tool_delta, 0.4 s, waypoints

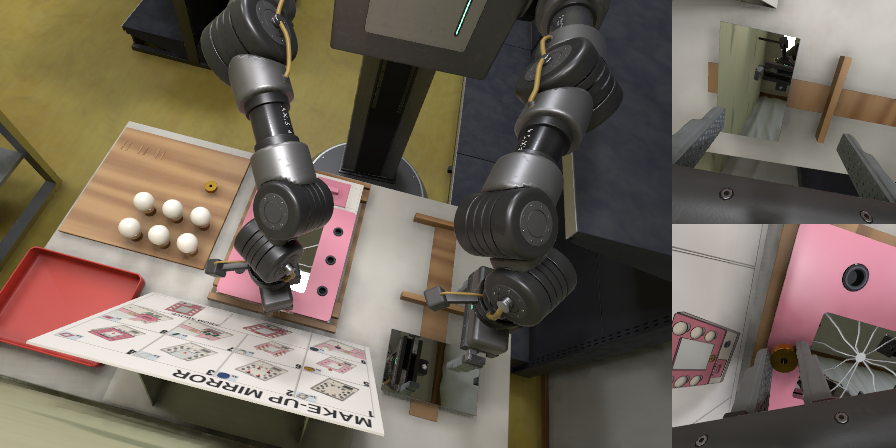R -42 724 235, 0 100 0, -26 0 96, 25. L 261 620 157, -1 100 0, 27 0 96, 110. Base. Camera 767, 9 88 47, 100 -10 0

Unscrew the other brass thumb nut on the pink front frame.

R500498500500500500511 L500500500
